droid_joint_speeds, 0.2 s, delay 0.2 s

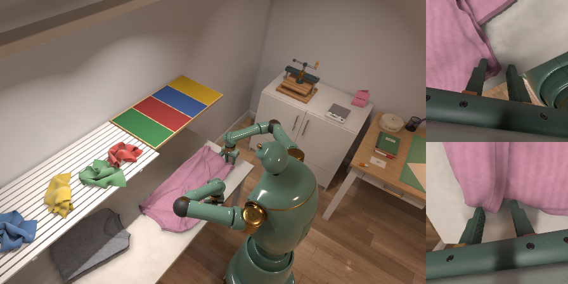R joints 96 48 -95 104 120 -103 -7, 488 -235 797, -13 -1 -99, 99 9 -13, 40. L joints 111 33 -117 132 101 -87 78, 381 135 795, 7 6 -100, -74 -67 -9, 31. Torso joints 213. Base. Camera -101 987 2302, 37 -61 -70, -81 -58 8

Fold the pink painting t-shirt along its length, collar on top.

[-0.01, 0.04, 0.00, 0.07, -0.03, 0.02, 0.02, 0.82, 0.00, 0.04, 0.00, -0.04, 0.01, 0.00, -0.09, 0.88, 0.000, 0.000, 0.000, 0.00]
